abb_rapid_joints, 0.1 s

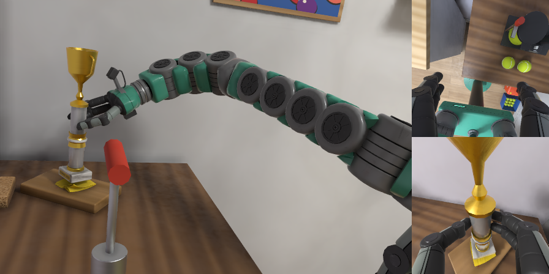R joints 20 24 25 2 50 30 6, 723 -748 181, 86 25 -44, 28 -96 0, 30, tips 0 -23 144, 12 24 146, -12 25 146. L joints -15 6 -2 17 4 32 115, 531 58 289, 0 0 -100, 14 -99 0, 126, tips 0 75 145, 12 -74 147, -12 -74 147. Camera 742 144 426, -33 -90 -27, -94 31 13
T_ROB_R: MoveAbsJ [20.3,24.2,25.0,1.6,50.1,29.7,5.5], vmax, fine, tool0;
T_ROB_R: g_MoveTo 30.4;
T_ROB_R: Set_thumb [0.0,-23.0,143.9];
T_ROB_R: Set_index [11.5,24.4,145.9];
T_ROB_R: Set_middle [-11.5,24.8,145.9];
T_ROB_L: MoveAbsJ [-15.1,5.5,-1.8,16.9,3.5,31.9,114.8], vmax, fine, tool0;
T_ROB_L: g_MoveTo 126.1;
T_ROB_L: Set_thumb [0.0,75.2,145.4];
T_ROB_L: Set_index [11.5,-74.1,146.5];
T_ROB_L: Set_middle [-11.5,-74.1,146.5];

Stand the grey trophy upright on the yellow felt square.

T_ROB_R: MoveAbsJ [20.2,24.2,25.1,1.7,49.8,29.7,5.4], vmax, fine, tool0;
T_ROB_R: g_MoveTo 15.7;
T_ROB_R: Set_thumb [0.0,3.7,132.0];
T_ROB_R: Set_index [11.5,3.0,138.7];
T_ROB_R: Set_middle [-11.5,2.0,137.1];
